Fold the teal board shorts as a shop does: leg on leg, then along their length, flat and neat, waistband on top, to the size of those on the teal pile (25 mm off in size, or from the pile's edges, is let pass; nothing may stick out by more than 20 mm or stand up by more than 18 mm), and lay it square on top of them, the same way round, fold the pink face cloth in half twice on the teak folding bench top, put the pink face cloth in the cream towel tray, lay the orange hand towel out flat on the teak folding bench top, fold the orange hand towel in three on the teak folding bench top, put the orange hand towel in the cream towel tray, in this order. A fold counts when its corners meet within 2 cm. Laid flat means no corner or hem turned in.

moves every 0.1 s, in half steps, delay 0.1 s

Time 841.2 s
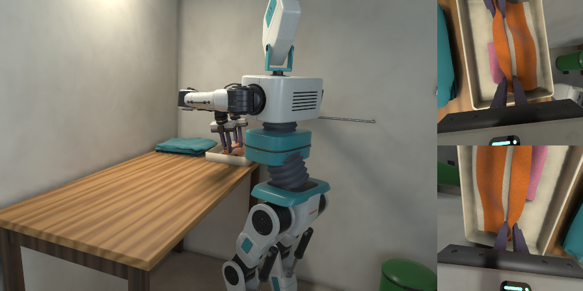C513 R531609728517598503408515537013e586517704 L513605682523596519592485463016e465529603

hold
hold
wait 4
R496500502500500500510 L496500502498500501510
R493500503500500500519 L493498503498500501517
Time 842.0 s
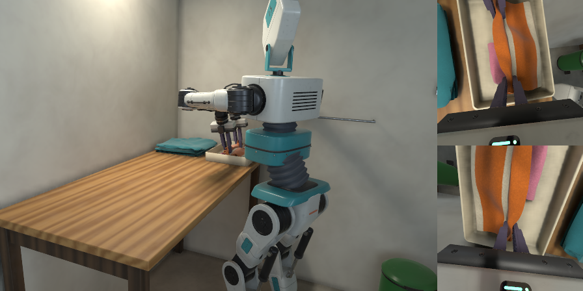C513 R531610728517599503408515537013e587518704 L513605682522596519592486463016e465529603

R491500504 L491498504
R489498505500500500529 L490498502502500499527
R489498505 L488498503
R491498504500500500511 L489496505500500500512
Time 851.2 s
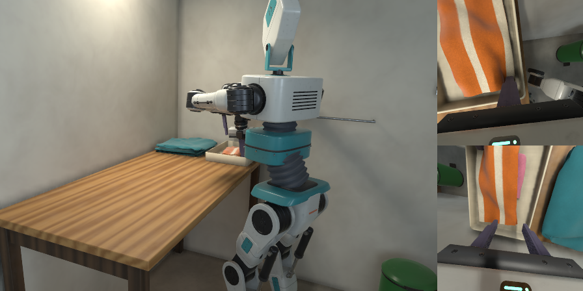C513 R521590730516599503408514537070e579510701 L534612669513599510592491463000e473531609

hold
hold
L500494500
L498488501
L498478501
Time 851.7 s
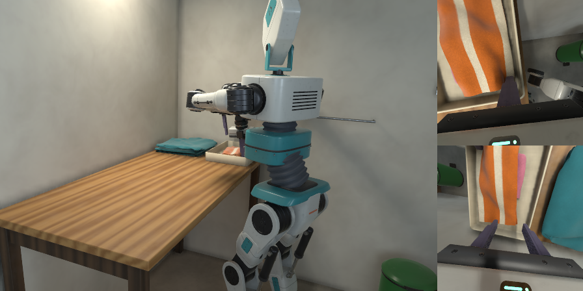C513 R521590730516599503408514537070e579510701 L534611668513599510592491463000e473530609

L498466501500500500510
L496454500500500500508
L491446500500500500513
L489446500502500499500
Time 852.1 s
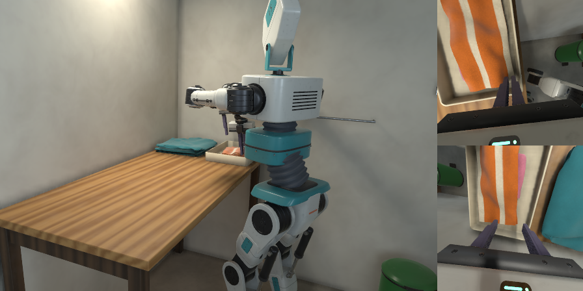C513 R521590730516599503408514537070e579510701 L533602668513599510592492463010e472527609

L487454499506500499518
L480464494514500496500
L471470489522498495520
L460474478524498494500
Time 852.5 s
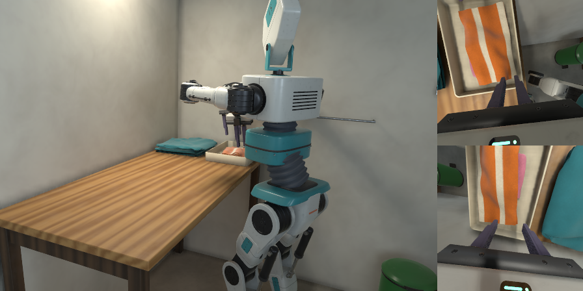C513 R521590730516599502408514537070e579510701 L530594668514598516592493462024e467521605

L454476470524500494512
L453482466524500494500
L453486466524498494506
L453492468522498495500
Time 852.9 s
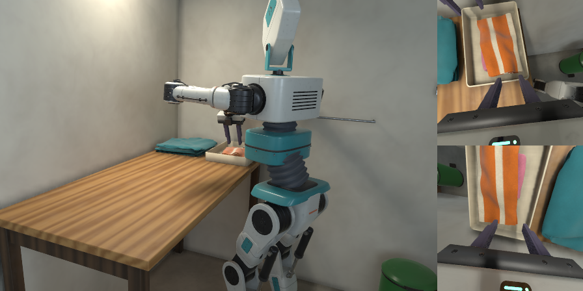C513 R521590730516599502408514537070e579511701 L519588661519591536593496462054e452521589

L457496471521500493506
L459500472521500493500
L459500470521500493505
L457502471521500493500
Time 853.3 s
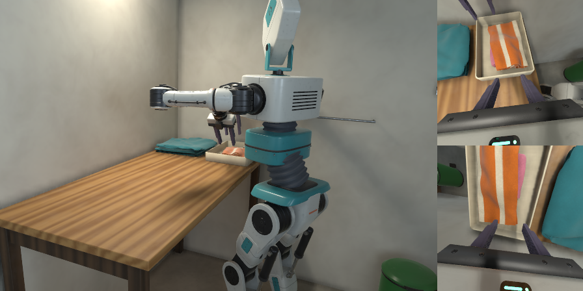C513 R521590730516599502408514537070e579511701 L509587654523583552593498462065e442525569

L459504472519500494504
L467506475515500495500
L473506479514500496500
L480504485510498498500
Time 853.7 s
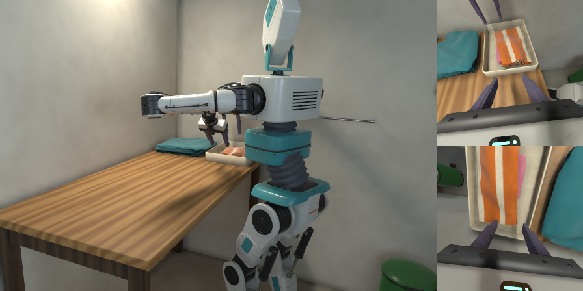C513 R521590730516599502408514537070e579510701 L501588648526573563593499462069e439530548

L488504492506500499500
L495502498502500499500
L497502499e501494502
Le499492503
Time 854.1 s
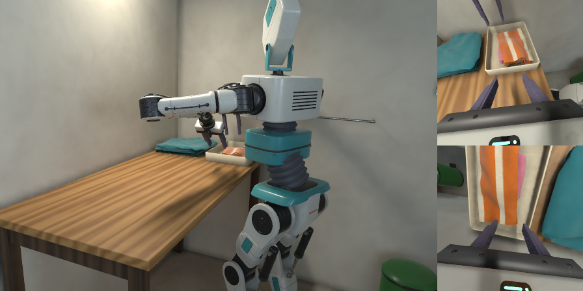C513 R521590730516599502408514537070e579510701 L499588647527571566593500462069e439532541

hold
hold
R499496494 L497496493498500501503
R498490486500502500504 L491492484496500502505
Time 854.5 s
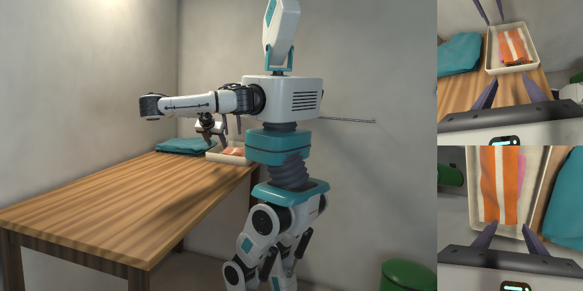C513 R521590730516599503408514537070e579511701 L498588646527571565593500462069e439531541

R495484474501504502500 L484488472493500503500
R493478464500504504509 L479484461491500504505
R492470451500506504500 L471480449487500506500
R491466440500508504505 L465476441484500507505
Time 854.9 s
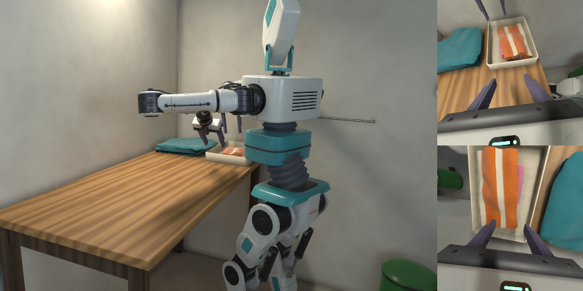C513 R520586723514599502409512540079e581508701 L494585639524575561593500463079e439527535

R489464435500508504500 L466474436483500505500
R491468434500510504505e509472496 L467474434481500506505
R490472432498510505500e507472495 L468478436482500508500
R490476432498508505500 L469480439482500508500
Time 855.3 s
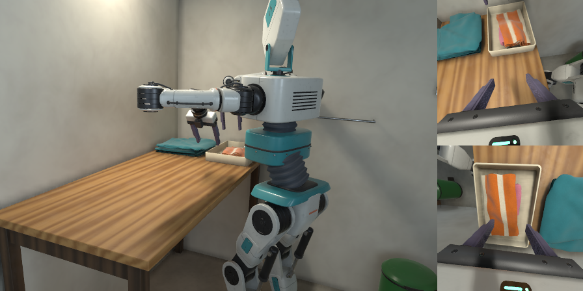C513 R518578708511599502412508546089e584502701 L487579625520584551593500463089e441521524

R489480430497506503500 L473482442484502507500
R491484430499506503500 L476484445487502506500
R490486428499506503500 L476486445489502505500
R490486428499504503500 L477486447489504505500
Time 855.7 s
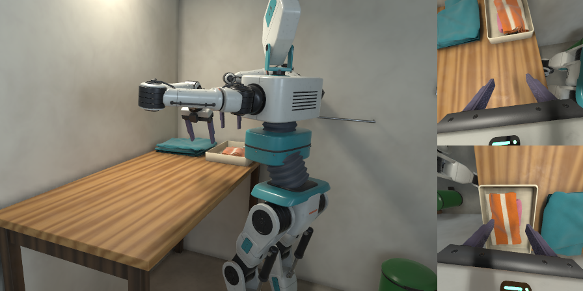C513 R516574693508600502414506551089e585498700 L481575612516589542593501462089e444518514

R491488430499504503500 L478486449491504504500
R491488430499504503500 L478486449491502504500
R492488427499504503500 L480486450489502505500
R491488425497504503500e480480485 L481486452489504505500
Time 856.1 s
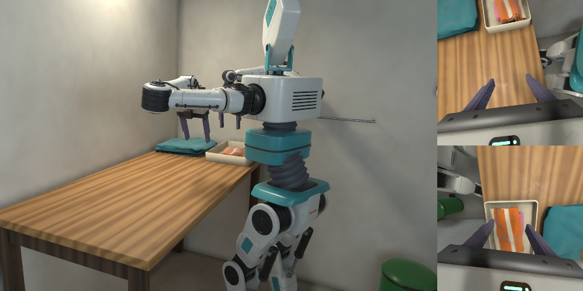C513 R514571677506600501416504554089e582495698 L476572600514592535592501460089e449519505

R492492427497504503500 L480488454491504504500
R494492426499504503500 L480490454491502504500
R493492424499504503500 L483492455491502504500
R491492425499504503500 L483492457492502506500
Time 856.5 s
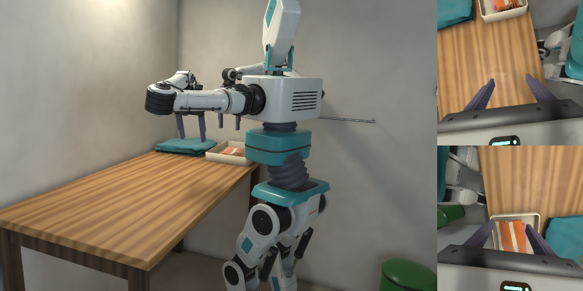C513 R512569660503600501418502557089e577491694 L471569590512595528591501458089e453519498

R491496425499504503500 L484494459492502506500
R493496429499504503500 L486494463491504504500
R495498439499502503500 L489496470491502504500
R496500451499502503500 L491498475493502503500
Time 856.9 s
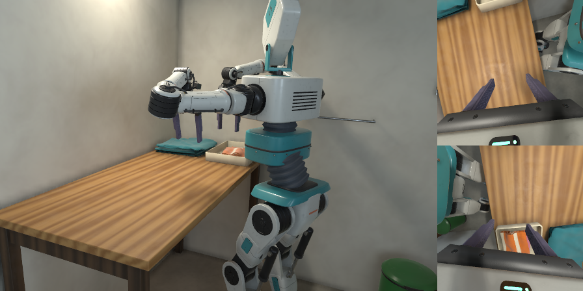C513 R510568644501600501419501559089e569488689 L468568581509597523590502455089e457520494

R496500467 L493500484
R497498477 L496500491498500501500
R498500490498502501500e499492494
R499500498e504494498 L500500500498500501500
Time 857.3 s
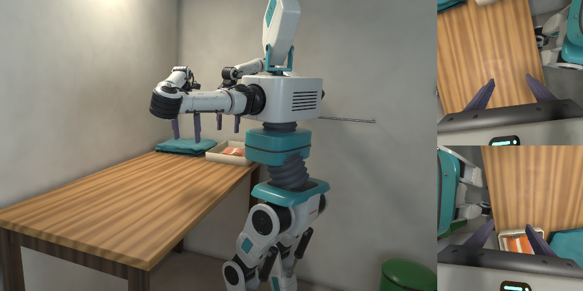C513 R510568637501600501420500560089e565487685 L467568578508598520589502455089e459521492

hold
R500500500
hold
hold
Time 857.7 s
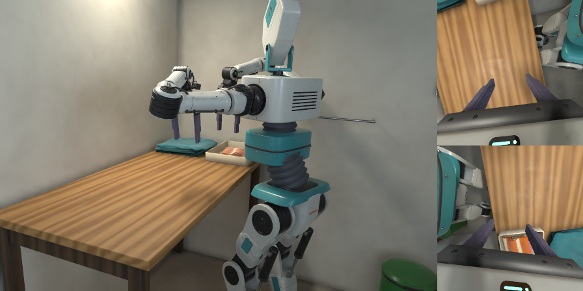C513 R509568637500600500420500560089e565486685 L467568578508598519589502455089e458521493

hold
hold
hold
hold
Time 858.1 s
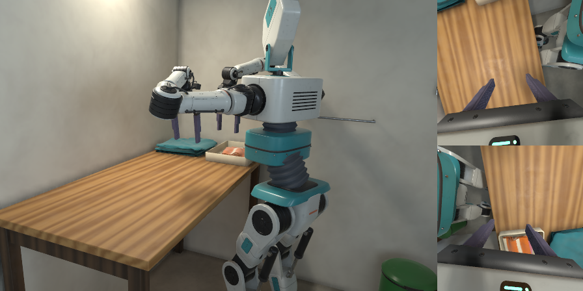C513 R509568637500600500420500560089e565486685 L467568578508598519589502455089e458521493

hold
hold
hold
hold
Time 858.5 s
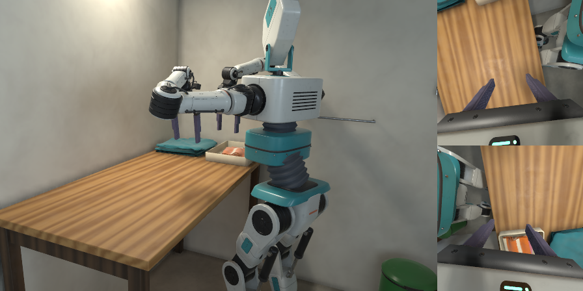C513 R509568637500600500420500560089e565486685 L467568578508598519589502455089e458521493

done
